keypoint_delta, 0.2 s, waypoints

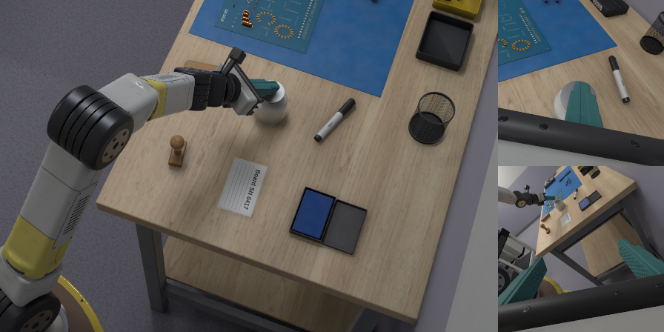R 2 1404 71, 23 40 89, 83 40 -39, 110. L 133 1541 937, 66 63 41, 54 0 -84, 0. Camera 1647, 5 90 44, 100 -5 0

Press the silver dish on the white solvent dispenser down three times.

R500500500500500500500500500 L501492500499500499499500499
